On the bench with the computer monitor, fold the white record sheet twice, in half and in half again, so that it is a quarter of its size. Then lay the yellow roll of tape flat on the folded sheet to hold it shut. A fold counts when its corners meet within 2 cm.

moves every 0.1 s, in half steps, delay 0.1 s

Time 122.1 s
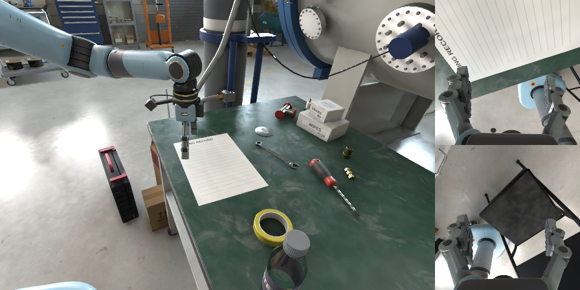C536 R471602190500600500464500407104e397547217 L483600389499600499502499400104e408546416

L566518511502466498500
L564518511502468498500
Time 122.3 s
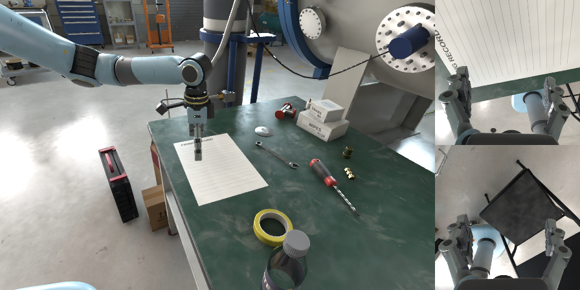C536 R471602190500600500464500407104e397547217 L490602390499600499514499401104e413550410

L564518511502468498500
L555516509502470498500
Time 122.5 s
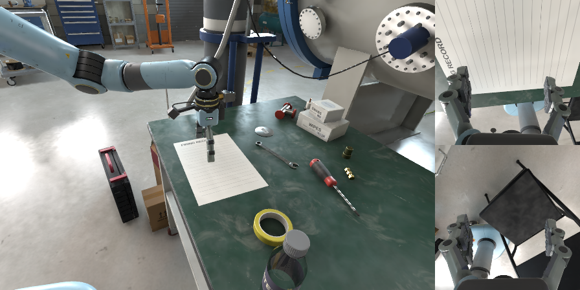C536 R471602190500600500464500407104e397547217 L497605391499600499526499403104e418552403

L532508505503482497500
L511502502
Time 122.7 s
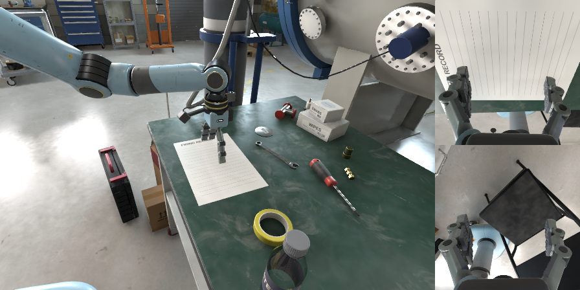C536 R471602190500600500464500407104e397547217 L503606392499600499536500407104e424552397

hold
hold
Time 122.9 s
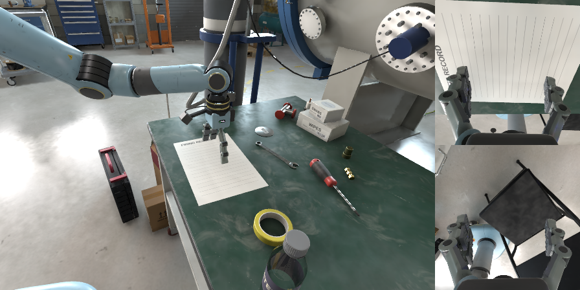C536 R471602190500600500464500407104e397547217 L503606392500600500536500407104e424553397

L501526504
L502550508
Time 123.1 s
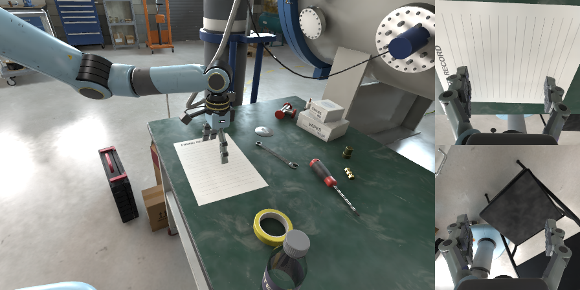C536 R471602190500600500464500407104e397547217 L503607392500600500536500407104e424553397

L501554506
L501542504500500500500
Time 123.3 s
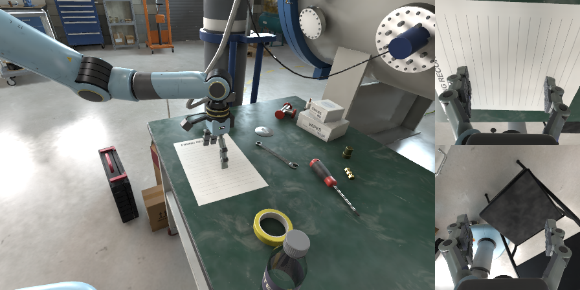C536 R471602190500600500464500407104e397547217 L503613393500600500536500407104e424554395

L500532502
L500524502
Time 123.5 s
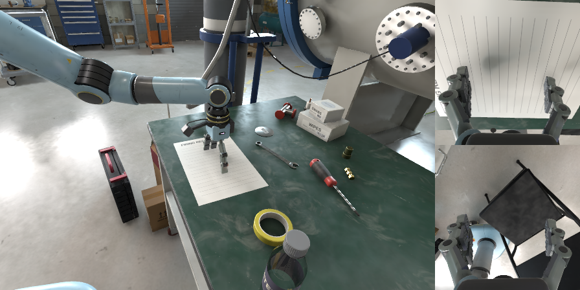C536 R471602190500600500464500407104e397547217 L503617393500600500536500407104e424555393

L500512500
L498512500
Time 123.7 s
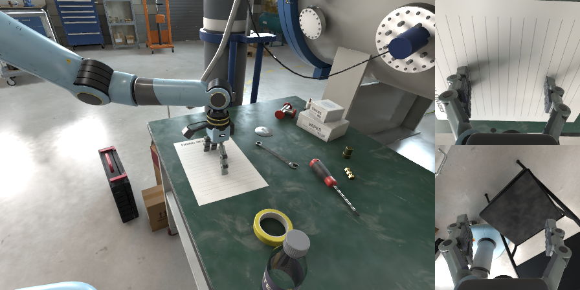C536 R471602189500600500464500407104e397547217 L504618393500600500536500407104e425555392

hold
hold
L498510500500500500490
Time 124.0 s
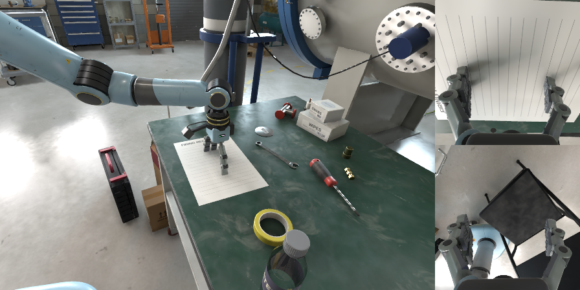C536 R471602189500600500464500407104e397547217 L504618393500600500536500407104e425555392

L498508500500500500490
L498506500500500500490
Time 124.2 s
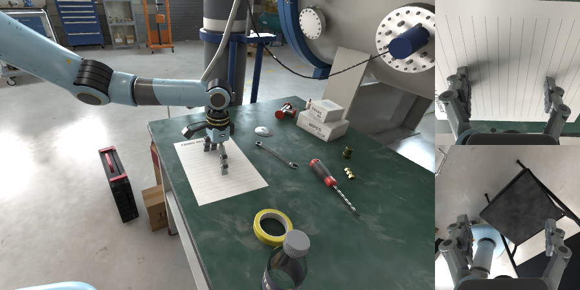C536 R471602189500600500464500407104e397547217 L504618393500600500536500407103e425555392

L498506500500500500490
L498506500500500500490
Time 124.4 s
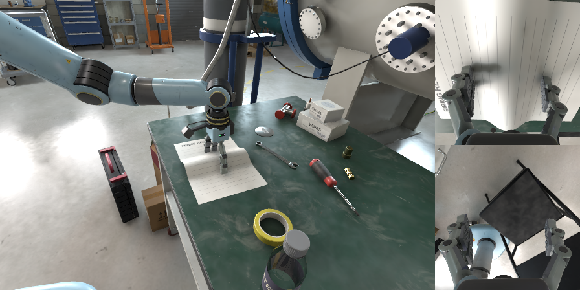C536 R471602189500600500464500407104e397547217 L504618393501600500536500407095e425555393

L496506501498500500490
L496506501498500500490
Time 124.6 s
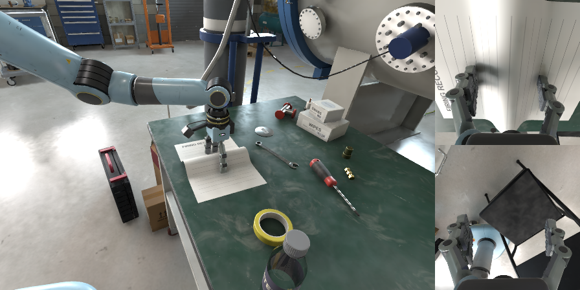C536 R471602189500600500464500407104e397547217 L504617393501600500536500407086e425555393

L498506500500500500490
L500504500500500500490
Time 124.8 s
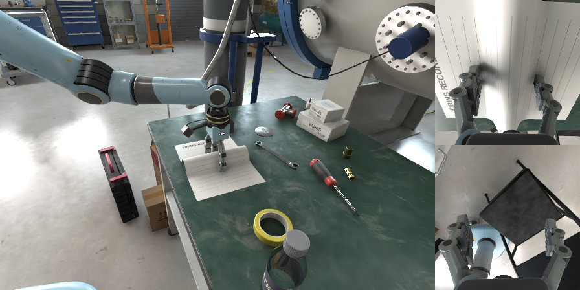C536 R471602190500600500464500407104e397547217 L504617393500600500536500407078e424555393

L498504500500500500490
L498504500500500500490
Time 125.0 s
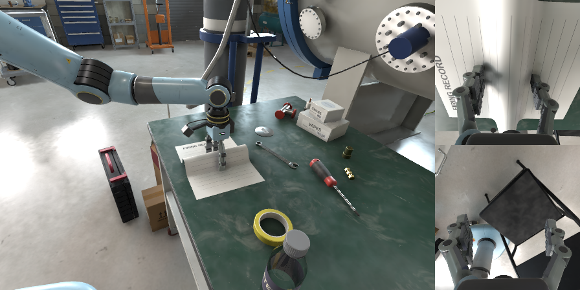C536 R471602189500600500464500407104e397547217 L504617393500600500536500407070e424555393

L498504500498498500490
L498506500498498500490
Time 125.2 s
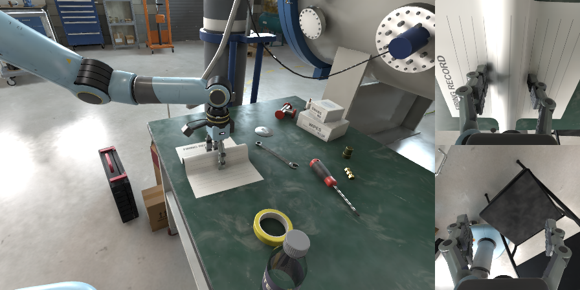C536 R471602190500600500464500407104e397547217 L504616393501600500536500407061e424555393

L498506500500500500490
L498506498500500500490
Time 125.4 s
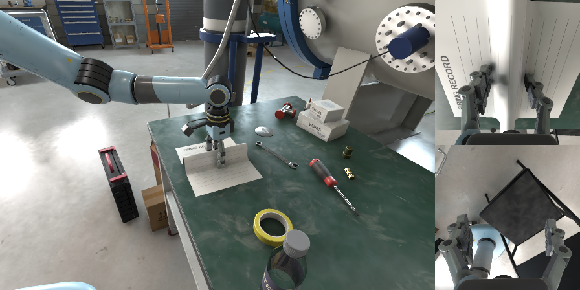C536 R471602190500600500464500407104e397547217 L504616393500600500536500407052e424554394

hold
L498508500500500500497
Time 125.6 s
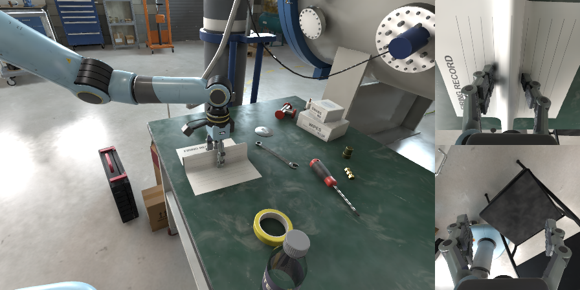C536 R471602189500600500464500407104e397547217 L504616393500600500536500407045e424555393

hold
hold
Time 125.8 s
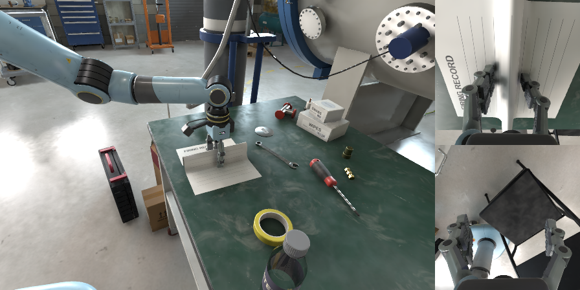C536 R471602189500600500464500407104e397547217 L504616393500600500536500407043e424555393

L498506500500500500490
L498502500
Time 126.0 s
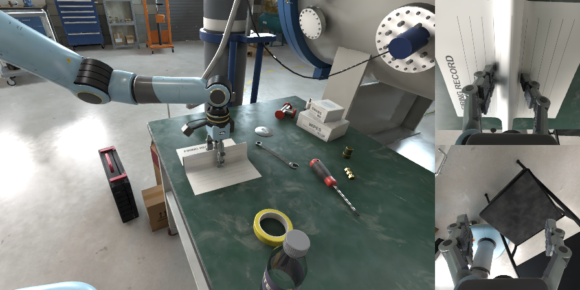C536 R471602189500600500464500407104e397547217 L504616393501600500536500407041e424555393

L498496500500500500490
L498490500500500500490
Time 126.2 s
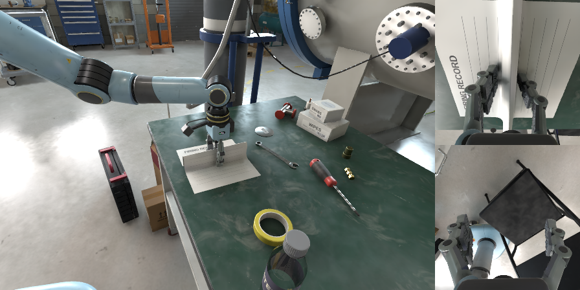C536 R471602190500600500464500407104e397547217 L504616393500600500536500407028e424555394

L498482500500500500490
L500482500500500500490
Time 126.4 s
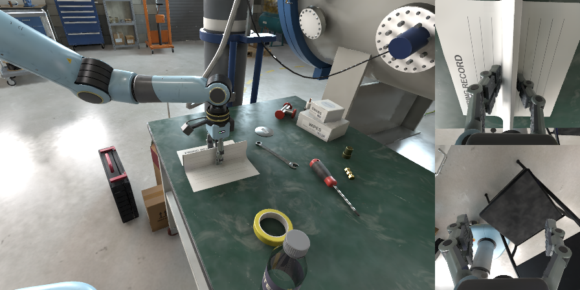C536 R471602190500600500464500407104e397547217 L504615393500600500536500407022e424555394

L500486500498500500491
L500488500498500500493
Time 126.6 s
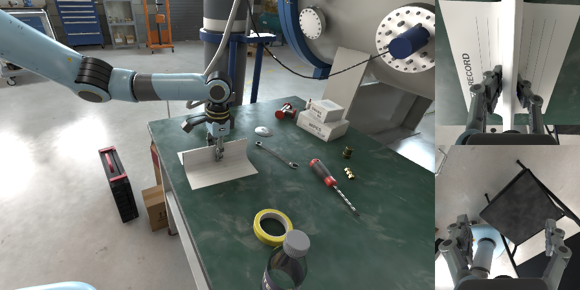C536 R471602190500600500464500407104e397547217 L504613393500600500536500407009e424554395

L500482498498500498495
L502460491489500494500
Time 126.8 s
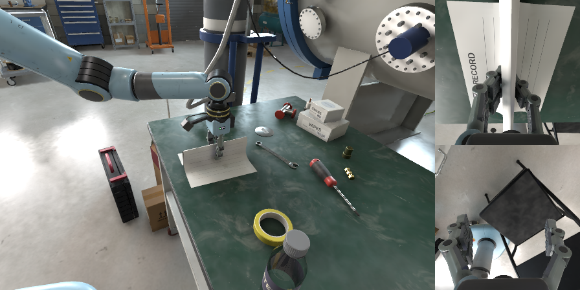C536 R471602190500600500464500407104e397547217 L504612393500600500536499407003e424554395

L504440483476500491500
L508440480469500488500
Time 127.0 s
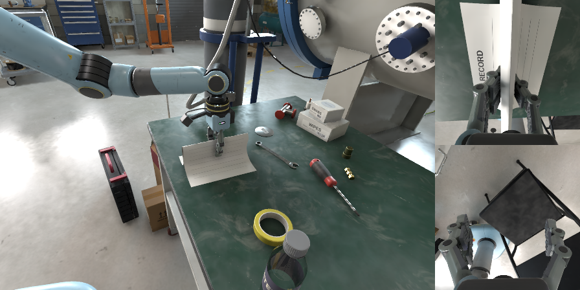C536 R471602190500600500464500407104e397547217 L504607392503600494536494407002e423553397

L508450480466500487500
L506460480465500487500
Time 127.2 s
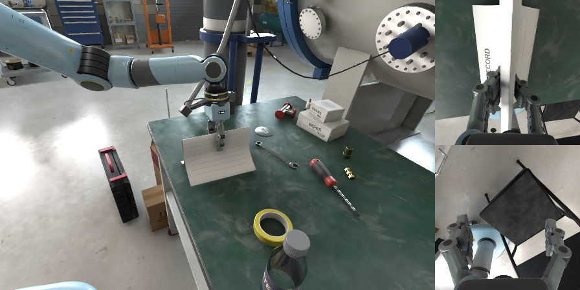C536 R471602190500600500464500407104e397547217 L505601389507598483535481408002e422550402

L506468480465500487500
L506476482465500487500
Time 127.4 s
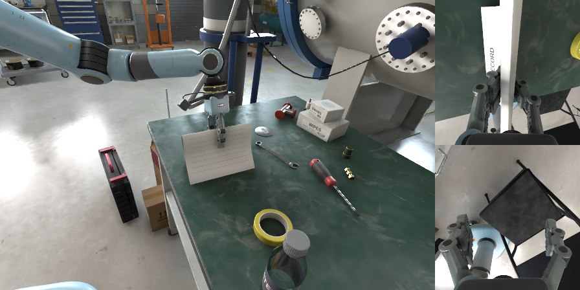C536 R471602190500600500464500407104e397547217 L506597387512595471534468411002e420547407

L507478484465500487500
L505480485464500485500
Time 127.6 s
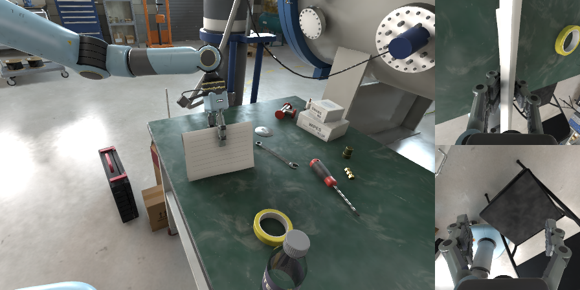C536 R471602190500600500464500407104e397547217 L506595385516590459532456416002e418545411

L505482487464500485500
L505482487464500485500
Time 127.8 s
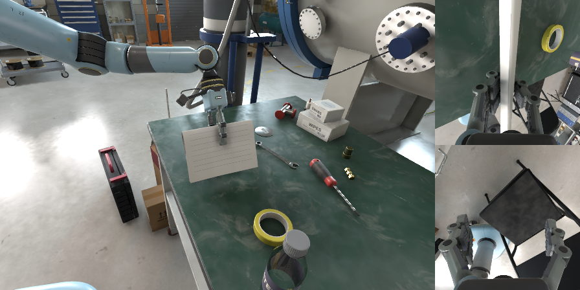C536 R471602190500600500464500407104e397547217 L507592383522581445529441425002e415542415

L505482487466500487500
L502488491480500492500
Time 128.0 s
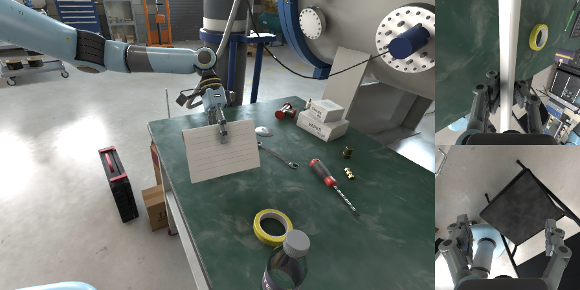C536 R471602190500600500464500407104e397547217 L508591382524574438527433431002e415542415

hold
hold
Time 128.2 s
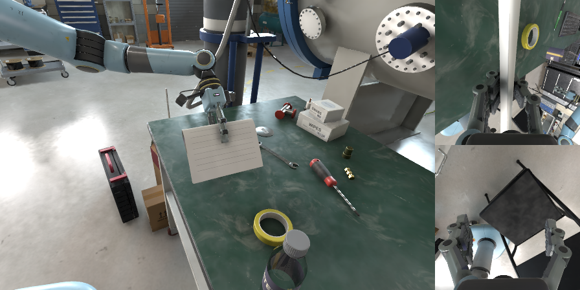C536 R471602190500600500464500407104e397547217 L508590382526570433525428435002e414542416

hold
hold
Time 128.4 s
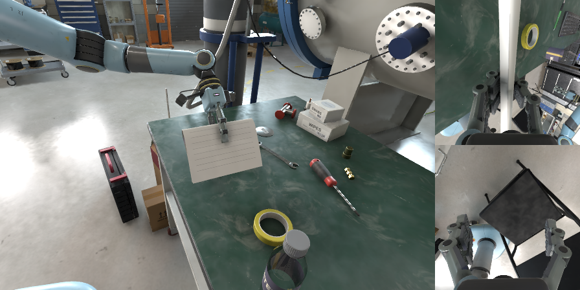C536 R471602190500600500464500407104e397547217 L508590382526570433525429435002e414542416

hold
L492516520493500497500
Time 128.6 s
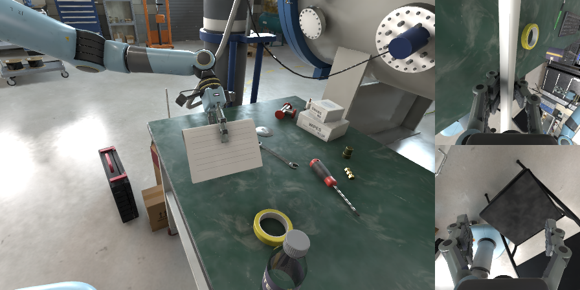C536 R471602190500600500464500407104e397547217 L508590382526570433525429435002e414542416

L484534540491500496500
L480544551491500496500
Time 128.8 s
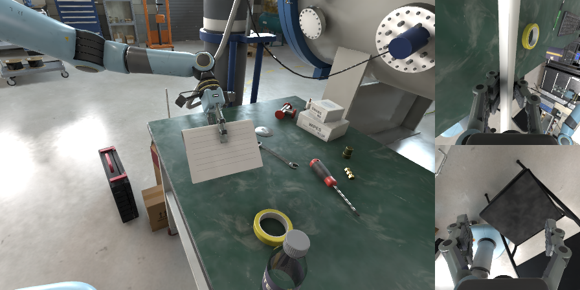C536 R471602189500600500464500407104e397547217 L507592384527568432524426437002e414542416

L481544547491500498500
L482546541493500497500
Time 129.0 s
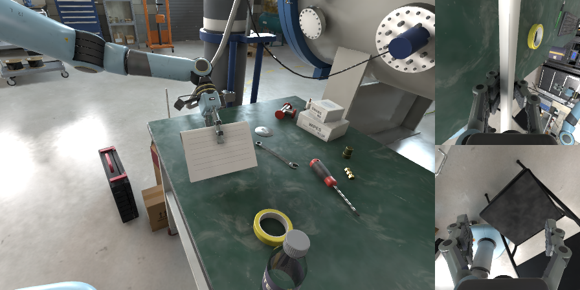C536 R471602190500600500464500407104e397547217 L504598391528564429523423440002e413543416

L485546534495500497500
L488546531
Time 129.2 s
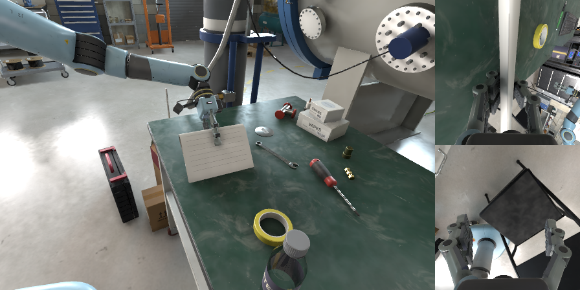C536 R471602190500600500464500407104e397547217 L503602394528563428522422441002e413544415

L489548527498500500500
L491548524
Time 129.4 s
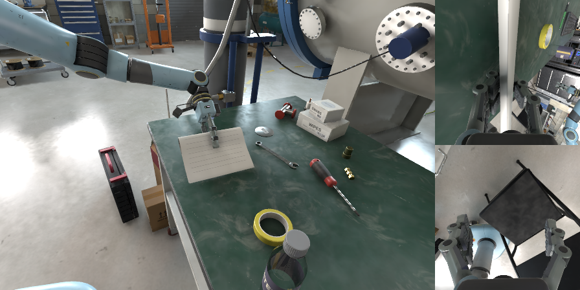C536 R471602190500600500464500407104e397547217 L502608398529562427522421442002e416546411

L490544522502500502510
L492522518516500507500
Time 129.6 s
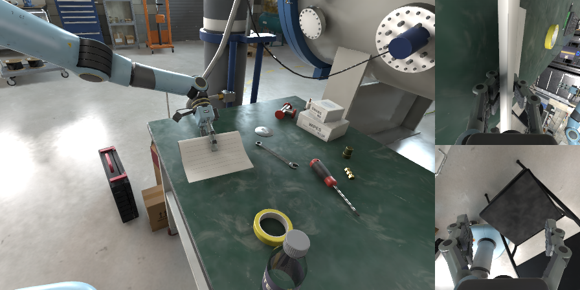C536 R471602190500600500464500407104e397547217 L501612400529561426522421443002e418546409

L495500513529500510515
L494492511535500513500
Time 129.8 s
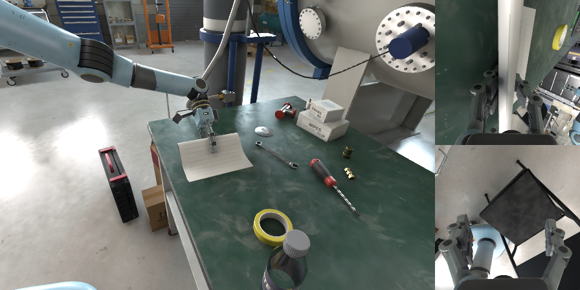C536 R471602190500600500464500407104e397547217 L500614402526570433525428435018e417546411

L495494507535500513508
L499496504534500513500
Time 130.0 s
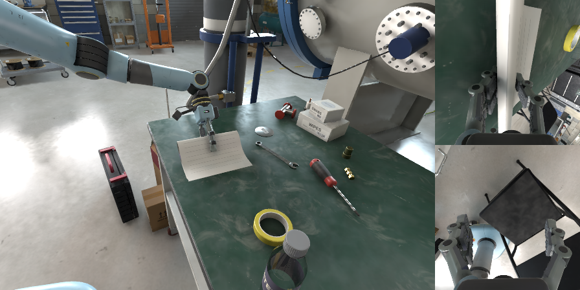C536 R471602190500600500464500407104e397547217 L500613403523577441527436428021e415545412

L499498504534500513509
L497500507535500513500
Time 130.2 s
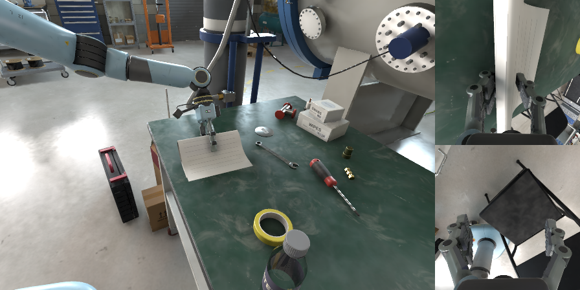C536 R471602190500600500464500407104e397547217 L500613403518587454531450419032e414545414

L495502507535500513511
L495504507536500515500
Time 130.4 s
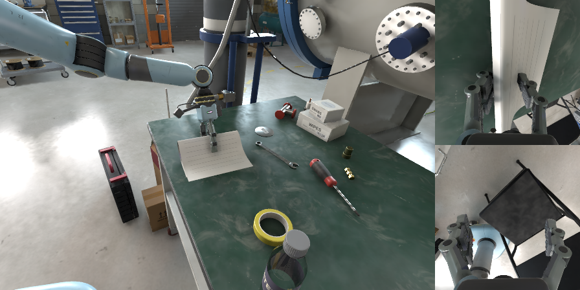C536 R471602190500600500464500407104e397547217 L499613404515592463532460414036e414545414

L495506507534500515515
L498510509534498513500
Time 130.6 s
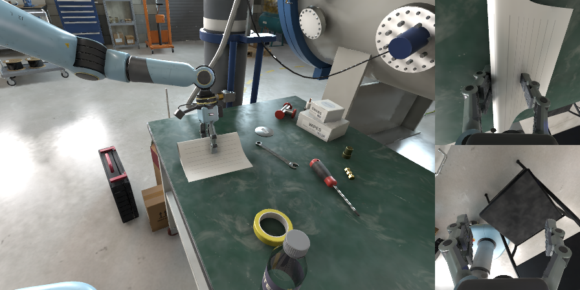C536 R471602190500600500464500407104e397547217 L499614405510596475534473410045e415546412

L496514511535500513524
L495512513534500513500
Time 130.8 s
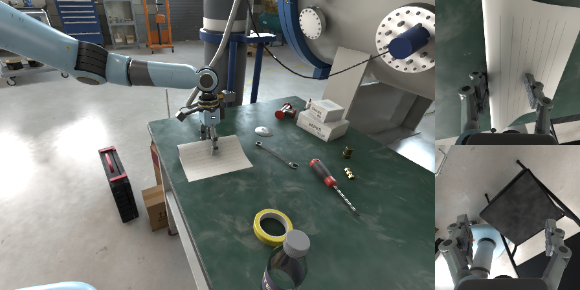C536 R471602190500600500464500407104e397547217 L499615406505599487536486408057e417548409

L493510516529500512529
L492506518522500510500
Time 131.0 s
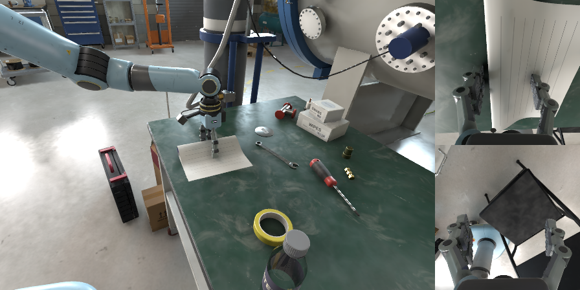C536 R471602190500600500464500407104e397547217 L498616407501600499536499407076e419550405

L491496516515500505510
L494474511500500500500
